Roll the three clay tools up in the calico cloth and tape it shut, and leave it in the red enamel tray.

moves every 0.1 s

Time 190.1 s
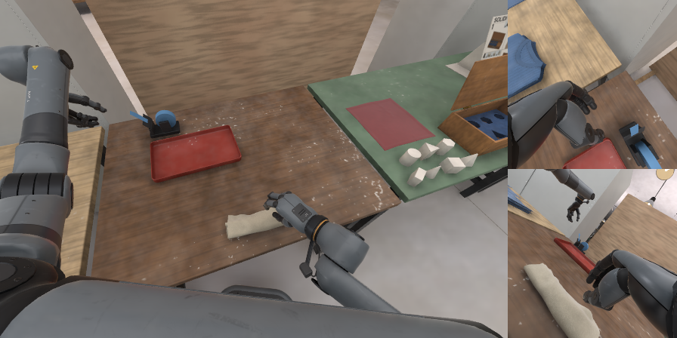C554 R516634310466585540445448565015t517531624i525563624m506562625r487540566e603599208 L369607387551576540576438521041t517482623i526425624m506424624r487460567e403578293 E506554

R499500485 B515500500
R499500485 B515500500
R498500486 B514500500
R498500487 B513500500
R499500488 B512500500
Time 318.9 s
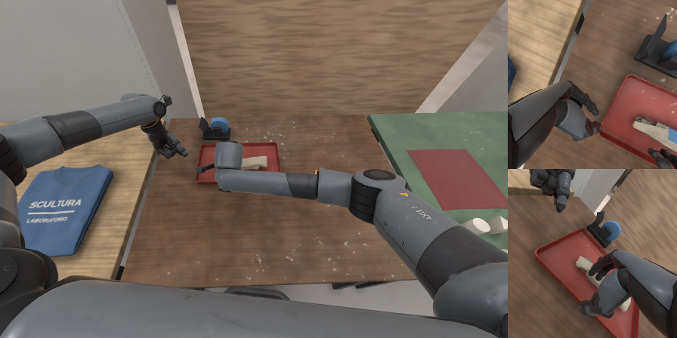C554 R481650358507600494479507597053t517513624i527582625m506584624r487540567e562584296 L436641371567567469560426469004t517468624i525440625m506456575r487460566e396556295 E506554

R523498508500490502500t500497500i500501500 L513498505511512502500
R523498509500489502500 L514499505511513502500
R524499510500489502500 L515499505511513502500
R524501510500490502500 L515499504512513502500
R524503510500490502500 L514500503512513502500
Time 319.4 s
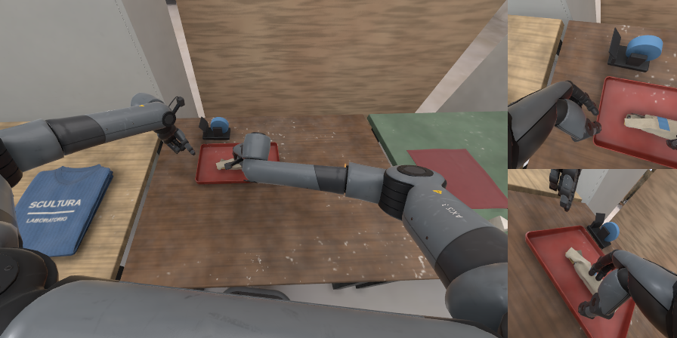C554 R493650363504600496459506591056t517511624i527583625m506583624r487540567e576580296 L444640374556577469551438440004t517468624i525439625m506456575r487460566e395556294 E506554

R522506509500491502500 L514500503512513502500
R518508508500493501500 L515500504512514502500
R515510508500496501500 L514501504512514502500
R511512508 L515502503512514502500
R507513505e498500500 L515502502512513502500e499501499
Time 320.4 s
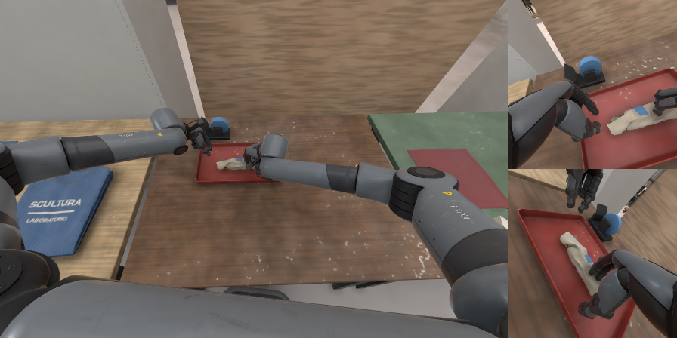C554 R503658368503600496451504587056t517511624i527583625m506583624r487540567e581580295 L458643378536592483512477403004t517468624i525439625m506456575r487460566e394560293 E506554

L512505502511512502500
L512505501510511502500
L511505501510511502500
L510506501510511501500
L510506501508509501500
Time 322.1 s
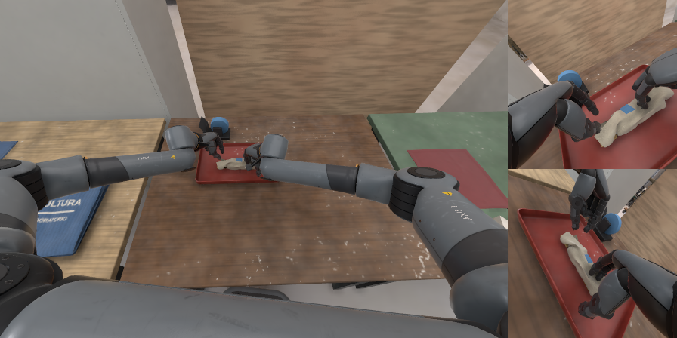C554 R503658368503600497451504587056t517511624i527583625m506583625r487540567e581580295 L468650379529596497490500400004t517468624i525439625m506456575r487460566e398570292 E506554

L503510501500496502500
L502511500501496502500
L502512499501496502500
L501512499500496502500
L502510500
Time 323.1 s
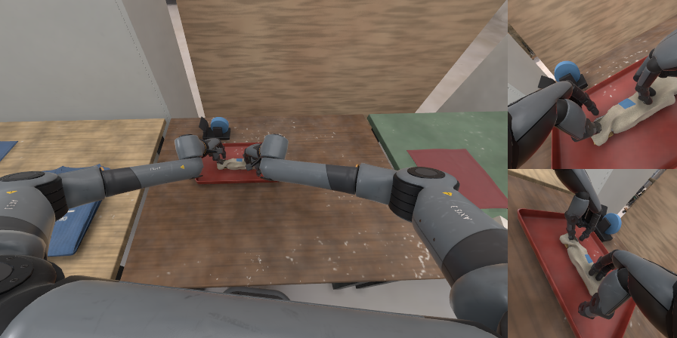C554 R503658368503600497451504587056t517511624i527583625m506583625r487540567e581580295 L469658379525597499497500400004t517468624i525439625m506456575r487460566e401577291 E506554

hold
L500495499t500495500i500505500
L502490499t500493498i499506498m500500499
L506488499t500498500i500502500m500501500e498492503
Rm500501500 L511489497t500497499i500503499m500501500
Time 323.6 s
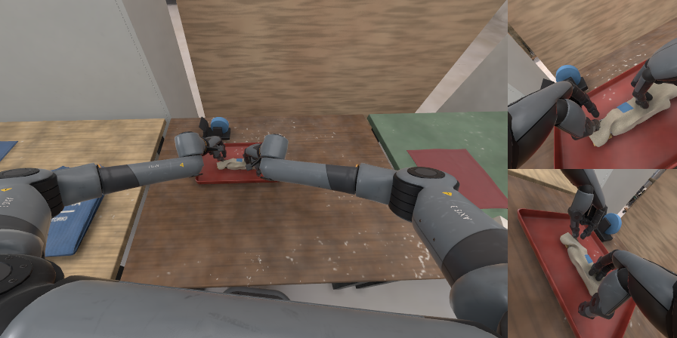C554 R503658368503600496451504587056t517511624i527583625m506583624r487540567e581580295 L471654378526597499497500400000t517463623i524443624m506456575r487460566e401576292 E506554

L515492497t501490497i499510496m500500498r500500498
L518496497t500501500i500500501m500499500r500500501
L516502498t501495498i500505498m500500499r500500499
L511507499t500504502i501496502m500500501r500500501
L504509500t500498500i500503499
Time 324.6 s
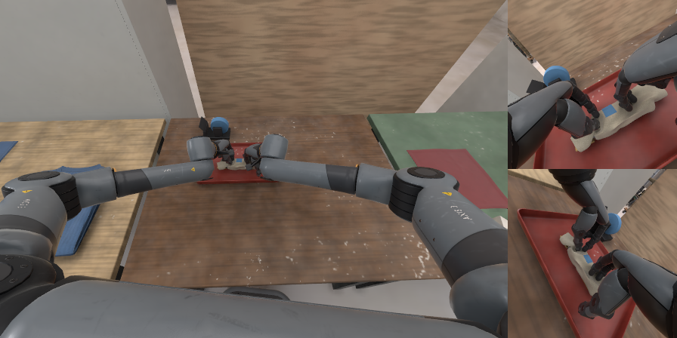C554 R503658368503600497451504587056t517511624i527583625m506583625r487540567e581580295 L478658377525597499497500400000t517462623i524446624m506456575r487460567e405580293 E506554

Lt501497499i500502499m500500499r500500499
Lt501493498i500506498m500500497r500500497
hold
Li500505498m500500497r500500497
Lm500500497r500500497
Lt501497499i500503499m500500497r500500497
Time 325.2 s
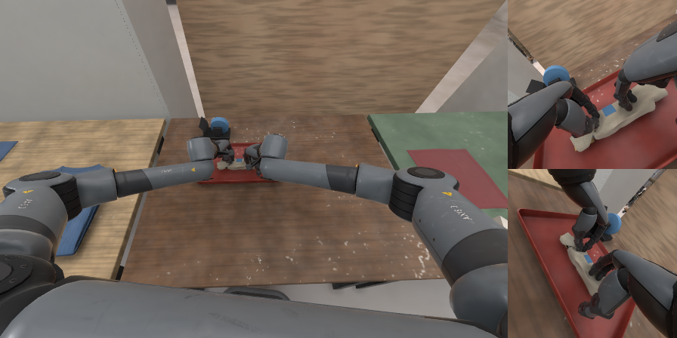C554 R503658368503600497451504587056t517511624i527583625m506583625r487540567e581580295 L478658377525597499497500400000t517459622i524448623m506456571r487460563e405580293 E506554

R500500499 Lm500500497r500500497
R501498500 L499497499t501498499m500500497r500500497
R501495500 L498494499i500502499m500500497
R501491500m500499499 L497491499m500500497r500499498
R502489500500499500500 L496489500t500504502i500496502m500500506r500501506
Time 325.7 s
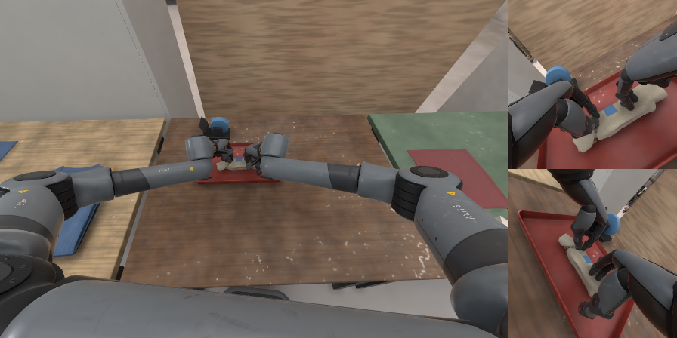C554 R503656367503600496451505587056t517511624i527583625m506583625r487540567e582579295 L478656377525597499497500400000t517459622i524448623m506456566r487459559e404579293 E506554

R503488501 L496487500m500500506r500501506
R502488500m500501500 L496487500t500503501m500500506e494488502
R502492500 L498492500m500500504r500499503
hold
hold
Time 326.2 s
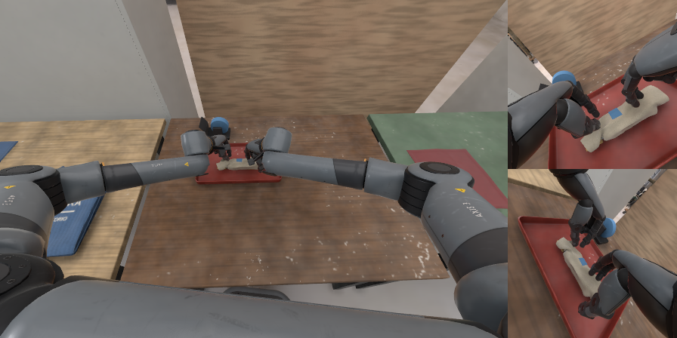C554 R504651368503600496451504587056t517511624i527583625m506583624r487540567e584577295 L476651377525597499497500400000t517463623i524444625m506457574r487460566e402575293 E506554

Lr500500501
R500499500t500497500i500503500m500503500 L499498500t500503500i500498500
R505493498500502500500t500491500i501508500m500508500 L494492498500502501500t500508500i501492500
R511487496501503500500t500486500i501513500m500513500 L489485496500503502500t500514500i501487500
R515485495501503500500t500486500i502516500m500517500 L484482495501504503500t500517500i502483500
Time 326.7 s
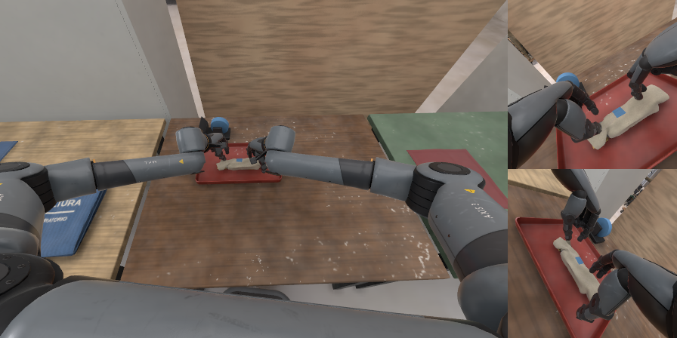C554 R507648367502600497453504588076t517500624i528593625m506593624r487540567e587576294 L473647376524597499494500400010t517472624i525435625m506457575r487460567e399572292 E506554

R518485493500503500500t500484498i501513499m500517500 L481483495501505503500t500519500i502482500
R521486492500504500500 L477485493500505503500t500519500i502482500
R522487490501504500500i501505499 L475487491500505503500t500519500i502482500
R523487488501504501500 L474488488500505503500t500517500i502482499
R523487487501504501500e523491487 L473488486500506503500t500518499i502483500
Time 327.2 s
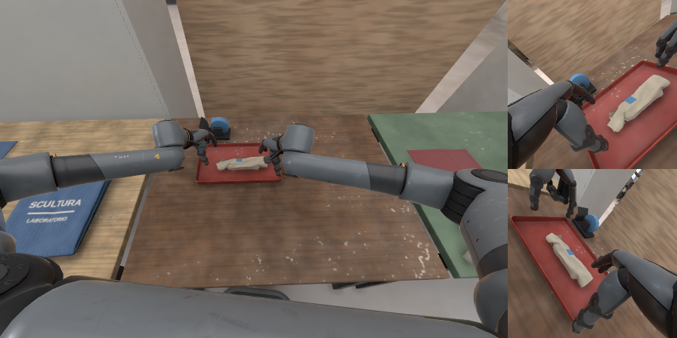C554 R519640361501600499460502592096t517488622i529606623m506607624r487540567e599573288 L459639371518598498485501401052t517500624i528407625m506457575r487460567e390561287 E506554

R522488487501505500500 L473488484500506503500t500516498i501488499
R522489487500504500500 L474488484500505503500i501492499
R522492487500504500500 L476490486500505503500i500496499
R521493488500504500500 L478491488500505503500i500497499
R519494489500503500500 L480493489500504503500
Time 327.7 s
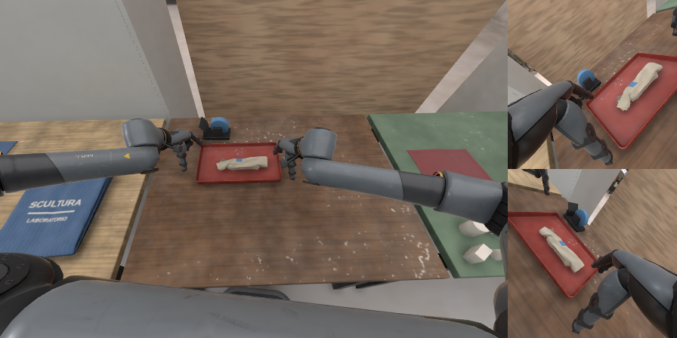C554 R531635355501600500467500594096t517487622i529606623m506607624r487540567e610569280 L445634364512599498475501403071t517513622i529395624m506457575r487460567e383549278 E506554

R517495490501503501500 L482496490500503502500
R510498494 L489498494500502501500
R503500498
hold
hold
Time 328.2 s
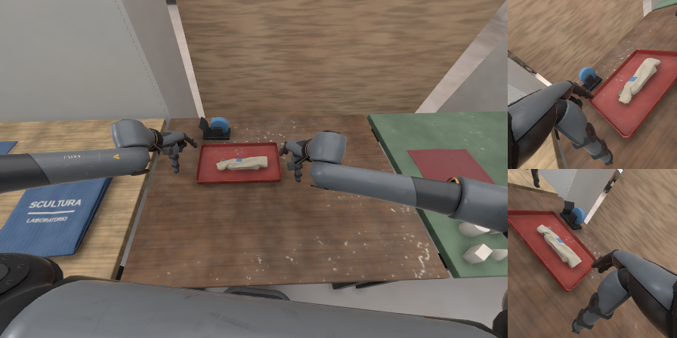C554 R534634353500600501469499595096t517487622i529606623m506607624r487540567e614567276 L442633362510599498473500404071t517513622i529395624m506457575r487460567e381546275 E506554

hold
L500500499
hold
hold
hold
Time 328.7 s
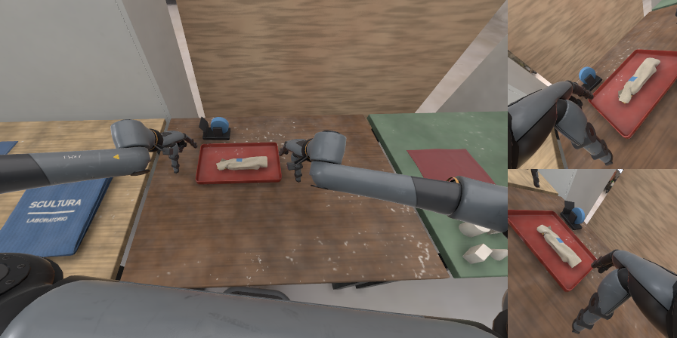C554 R534634353500600501469499595096t517487622i529606623m506607624r487540567e614567276 L441633361510599498473500404071t517513622i529395624m506457575r487460567e381546275 E506554

hold
hold
hold
hold
hold
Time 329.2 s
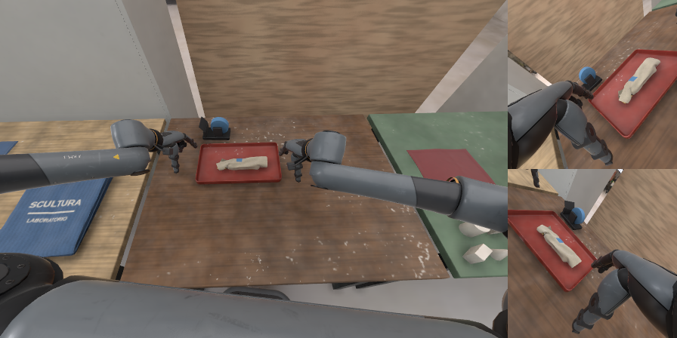C554 R534634353500600501469499595096t517487622i529606623m506607624r487540567e614567276 L441633361510599498473500404071t517513622i529395624m506457575r487460567e381546275 E506554

hold
hold
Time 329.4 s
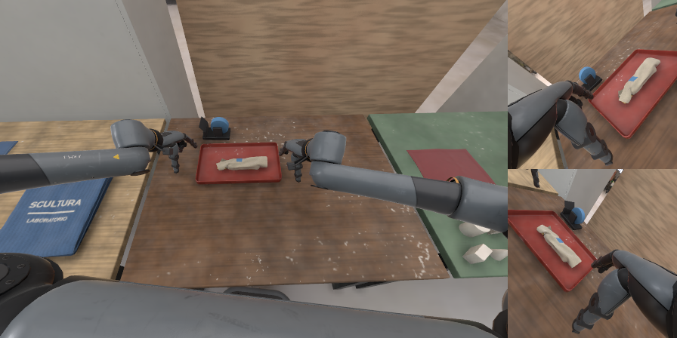C554 R534634353500600501469499595096t517487622i529606623m506607624r487540567e614567276 L441633361510599498473500404071t517513622i529395624m506457575r487460567e381546275 E506554

hold
hold
hold
hold
hold
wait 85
done
